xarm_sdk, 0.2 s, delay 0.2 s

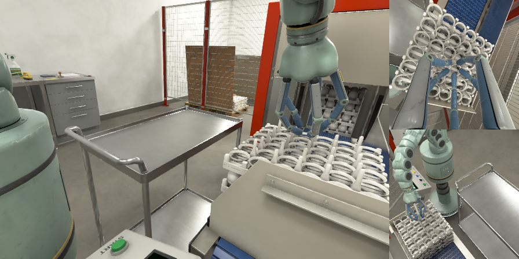R 499 -457 298, 42 -13 -90, -43 -90 -7, 26, tips 0 -19 192, 18 -6 192, 11 15 191, -11 15 191, -18 -6 192. Camera 7 -509 450, 75 56 -36, 61 -79 3
arm.set_servo_cartesian([499.2, -457.1, 298.3, -175.6, -25.5, -27.4])
arm.set_gripper_position(120)
arm.move_thumb(0.0, -19.3, 192.0)
arm.move_index(18.1, -5.9, 191.6)
arm.move_middle(11.1, 15.3, 191.4)
arm.move_ring(-11.1, 15.3, 191.4)
arm.move_little(-18.1, -5.9, 191.6)

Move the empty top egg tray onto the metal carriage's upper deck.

arm.set_servo_cartesian([516.0, -465.4, 261.5, -175.5, -25.9, -27.3])
arm.set_gripper_position(122)
arm.move_index(18.3, -6.3, 191.7)
arm.move_middle(11.5, 14.9, 191.7)
arm.move_ring(-11.5, 14.9, 191.7)
arm.move_little(-18.3, -6.3, 191.7)
